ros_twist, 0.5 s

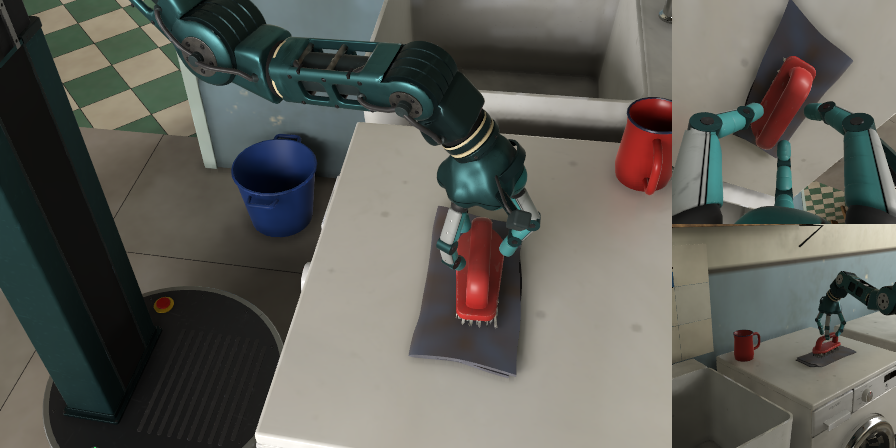R 645 -168 100, 0 0 -100, -100 -1 0, 55, tips 0 -36 152, 31 18 152, -31 18 152. Camera 672 -850 807, -20 68 -70, 97 22 -7

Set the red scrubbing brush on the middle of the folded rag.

twist: {linear: {x: -0.053, y: 0.014, z: 0.135}, angular: {x: 0.00, y: 0.00, z: 0.00}}
gripper: {position: 0.075}
thumb: {thumb_x: 0.000, thumb_y: -0.006, thumb_z: 0.000}
index: {index_x: 0.005, index_y: 0.003, index_z: 0.000}
middle: {middle_x: -0.006, middle_y: 0.003, middle_z: 0.000}
